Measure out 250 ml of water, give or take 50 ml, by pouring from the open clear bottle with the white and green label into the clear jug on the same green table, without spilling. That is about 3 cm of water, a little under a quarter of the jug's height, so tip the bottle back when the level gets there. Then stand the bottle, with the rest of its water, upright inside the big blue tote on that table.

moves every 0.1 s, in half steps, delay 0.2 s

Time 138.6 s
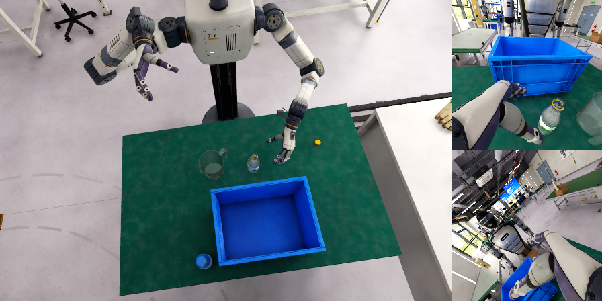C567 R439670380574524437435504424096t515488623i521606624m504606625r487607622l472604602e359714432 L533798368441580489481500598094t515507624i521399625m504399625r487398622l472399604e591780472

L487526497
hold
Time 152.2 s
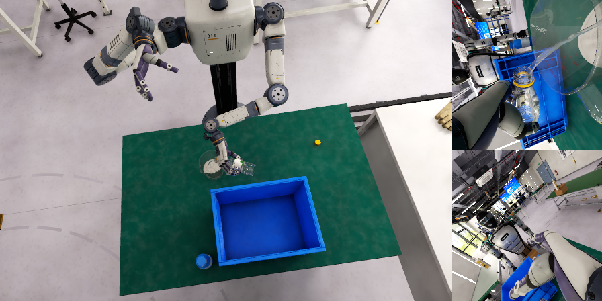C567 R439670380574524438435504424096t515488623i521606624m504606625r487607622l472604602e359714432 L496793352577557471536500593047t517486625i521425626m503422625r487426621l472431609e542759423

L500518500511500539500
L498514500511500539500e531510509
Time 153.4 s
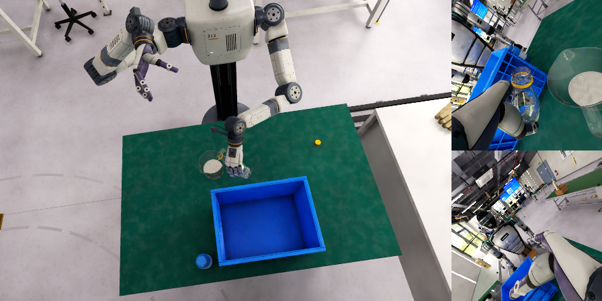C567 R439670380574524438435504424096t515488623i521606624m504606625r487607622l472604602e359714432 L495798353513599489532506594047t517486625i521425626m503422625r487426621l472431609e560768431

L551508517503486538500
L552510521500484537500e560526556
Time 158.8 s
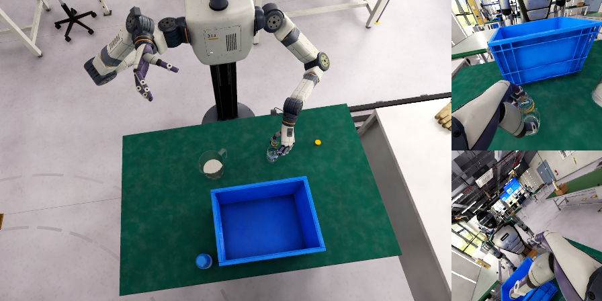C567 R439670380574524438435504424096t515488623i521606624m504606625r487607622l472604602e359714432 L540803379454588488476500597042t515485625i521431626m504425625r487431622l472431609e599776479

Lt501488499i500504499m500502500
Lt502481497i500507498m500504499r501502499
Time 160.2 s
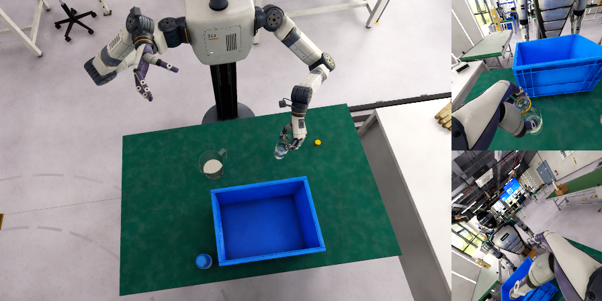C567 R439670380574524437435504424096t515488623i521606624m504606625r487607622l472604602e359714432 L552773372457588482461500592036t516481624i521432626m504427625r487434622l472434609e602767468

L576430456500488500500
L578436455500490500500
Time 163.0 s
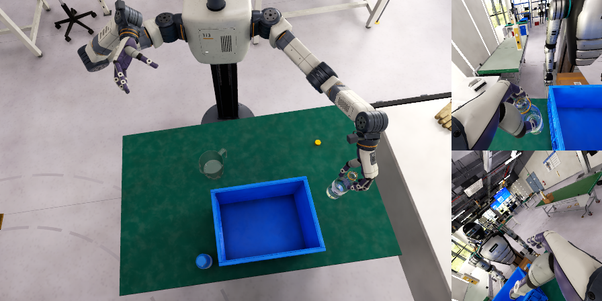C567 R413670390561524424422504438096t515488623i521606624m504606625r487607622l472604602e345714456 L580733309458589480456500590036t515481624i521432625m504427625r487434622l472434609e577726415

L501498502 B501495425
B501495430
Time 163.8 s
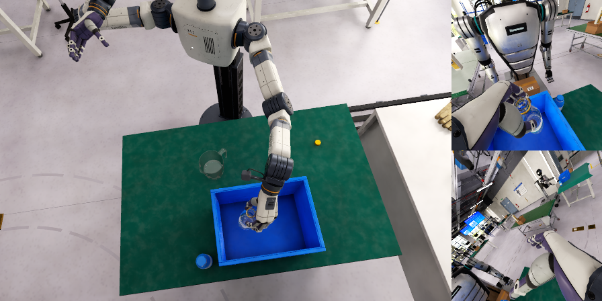C567 R371671421530524408405504470096t515488623i521606624m504606625r487607622l472604602e331714506 L497733285454589496491500600036t514481625i521432625m504427625r488434622l472434609e534726385

hold
Lt502470491i499517495
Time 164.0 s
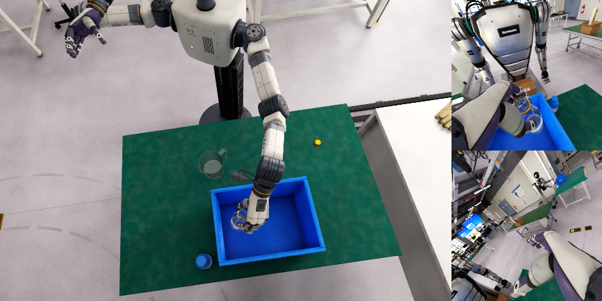C567 R371670421529524408404504471096t515488623i521606624m504606625r487607622l472604602e331714508 L497733285454589496492500600036t514481625i521432625m504427625r488434622l472434609e532726385

hold
hold
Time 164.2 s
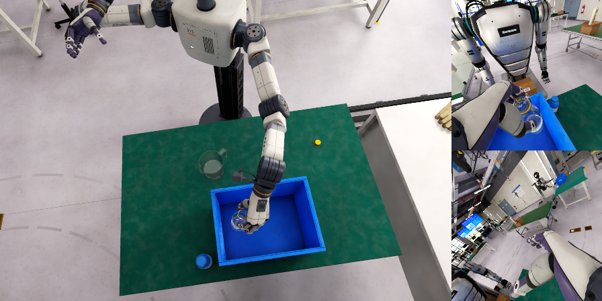C567 R371670421530524408405504470096t515488623i521606624m504606625r487607622l472604602e331714508 L497733285454589496492500600036t514481624i521432625m504427625r488434622l472434609e533726385

L497518500500500497500
L494542497501500496500
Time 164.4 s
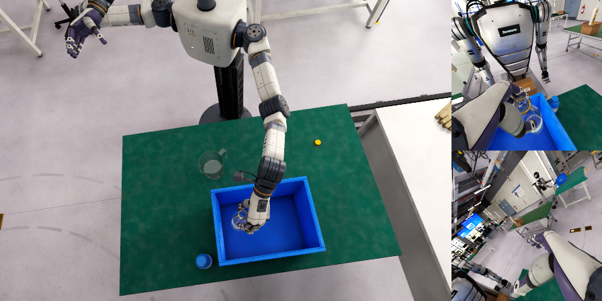C567 R371670421529524408405504471096t515488623i521606624m504606625r487607622l472604602e331714507 L497733285454589496492500600036t514481624i521432625m504427625r487433622l472434609e533726385

L496574496503500492500
L497596497503500489500
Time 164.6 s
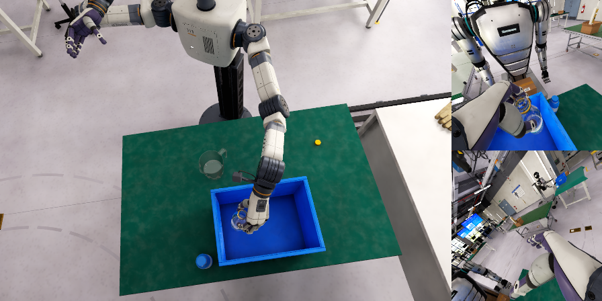C567 R371670421529524408405504471096t515488623i521606624m504606625r487607622l472604602e331714508 L496738285456590496492500600036t514481624i521432625m504427625r487433622l472434609e533728385

L497608500503500489500
L497610500503498489500
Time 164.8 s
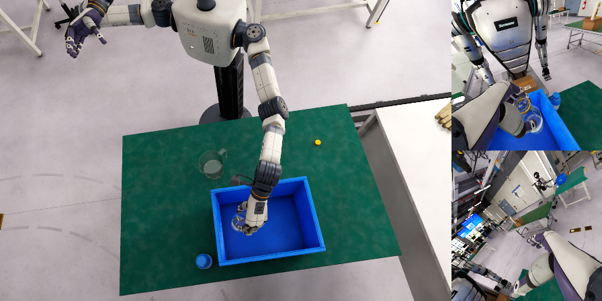C567 R371670421529524408405504471096t515488623i521606624m504606625r487607622l472604602e331714508 L496746285459591497492499600036t514481624i521432626m504427625r487433622l472434609e533732385

L499610501
L499612501
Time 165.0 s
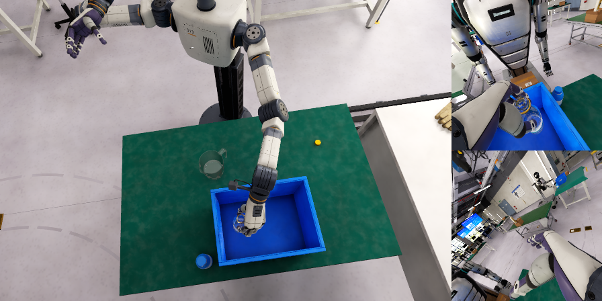C567 R371670421529524408405504471096t515488623i521606624m504606625r487607622l472604602e331714508 L496760284463593498491499600036t514481624i521432626m504427625r487433622l472434609e533737386

L500612500499500499500t503470492m500510497
L500612500
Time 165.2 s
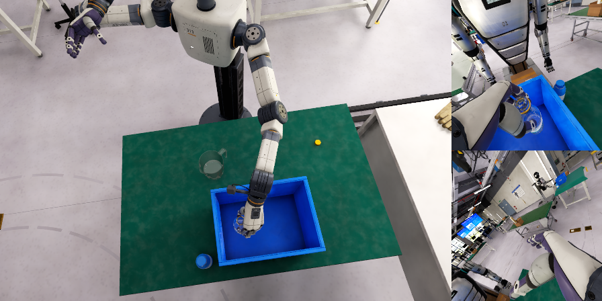C567 R371670421529524408405504471096t515488623i521606624m504606625r487607622l472604602e331714508 L496771285463593498491499600036t515481624i521432626m504427625r487433622l472434609e533743388

L501610501
L501604501
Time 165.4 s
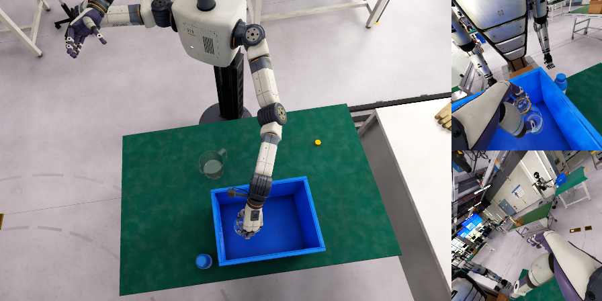C567 R371670421529524408405504471096t515488623i521606624m504606625r487607622l472604602e331714508 L496782285464593498491499600036t515481624i521432626m504427625r488434622l472434609e533747389

L500586500
L500566500
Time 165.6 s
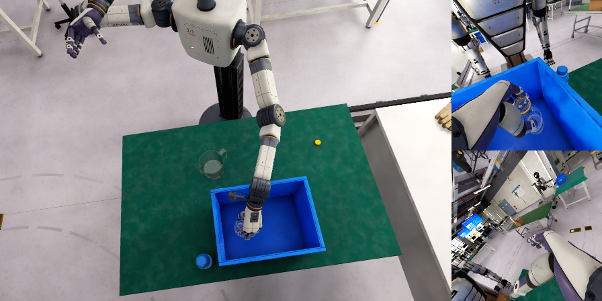C567 R371670421529524408405504471096t515488623i521606624m504606625r487607622l472604602e331714508 L496790285464593498491499600036t515481624i521432626m504427625r488434622l472434609e532751390

L500540500500500500500
L500526500
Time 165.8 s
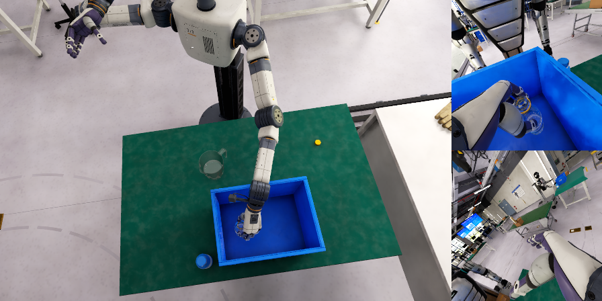C567 R371670421529524408405504471096t515488623i521606624m504606625r487607622l472604602e331714508 L496797284464593498491499600036t516481624i521432626m504427625r488434622l472434609e530753391

L500510500
hold
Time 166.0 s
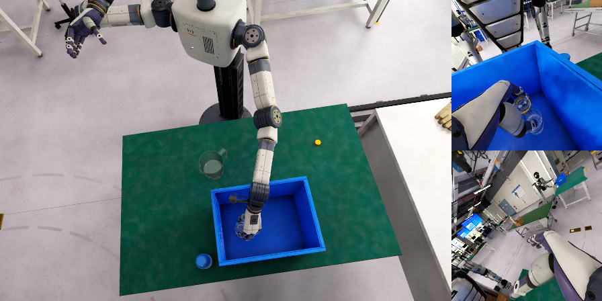C567 R371670421529524408405504471096t515488623i521606624m504606625r487607622l472604602e331714508 L496800285464593498491499600036t516481624i521432626m504427625r488434622l472434609e529753391

hold
hold
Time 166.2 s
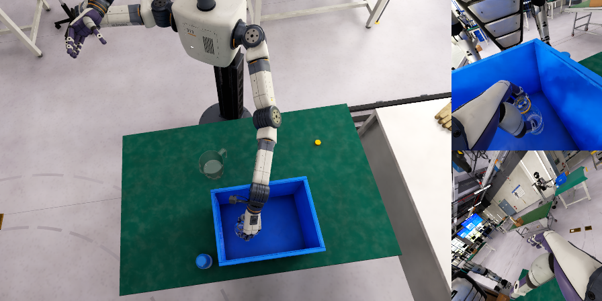C567 R371670421529524408405504471096t515488623i521606624m504606625r487607622l472604602e331714508 L496801285464593498491499600036t516481624i521432626m504427625r488434622l472434609e529753391

hold
hold
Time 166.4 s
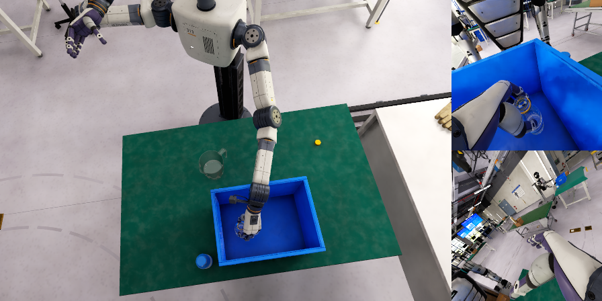C567 R371670421529524408405504471096t515488623i521606624m504606625r487607622l472604602e331714508 L496801285464593498491499600036t516481624i521432626m504427625r488434622l472434609e529753391

hold
hold
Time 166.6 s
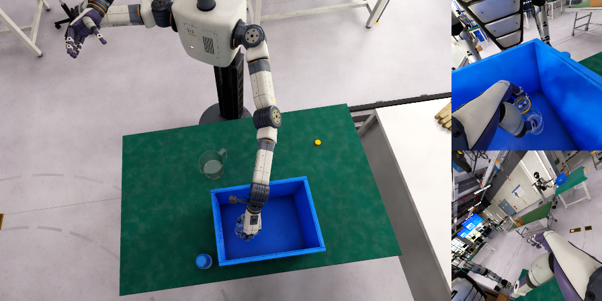C567 R371670421529524408405504471096t515488623i521606624m504606625r487607622l472604602e331714508 L496801285464593498491499600036t516481624i521432626m504427625r488434622l472434609e529753391

Lt500485497i499509498m501505498r500502500
Lt501500500i500501500m500501500r500501500
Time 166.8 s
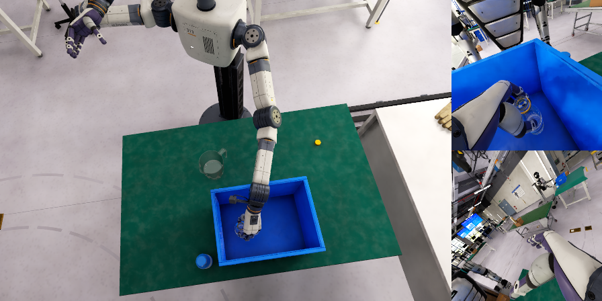C567 R371670421529524408405504471096t515488623i521606624m504606625r487607622l472604602e331714508 L496800285464593498491499600036t516481624i521432626m504427625r488434622l472434609e529753391

Lt500502500i500498500m500498500r500498500l500498500
Lt500504500i500496500m500496500r500495500l500495500
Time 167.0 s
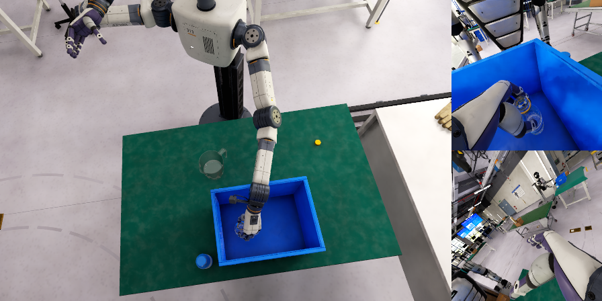C567 R371670421529524408405504471096t515488623i521606624m504606625r487607622l472604602e331714508 L496800285464593498491499600038t515482625i521431626m504427625r487434622l472434609e529753391

Lt500508500i500487500m500489500r500486500l500484500
Lt500515500i500480500m500484500r500481500l500479500
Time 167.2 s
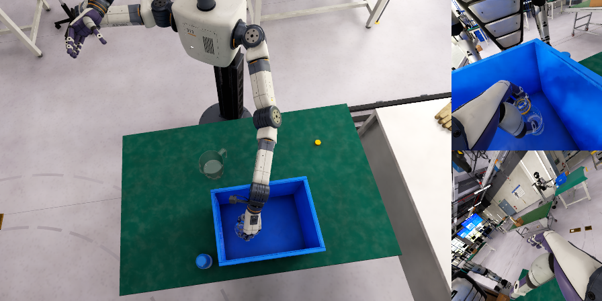C567 R371670421529524408405504471096t515488623i521606624m504606625r487607622l472604602e331714508 L496800285464593498491499600041t516483625i521430626m504426625r487432622l472431609e529753391

Lt500511500m500488500
Lr500489500l501493499
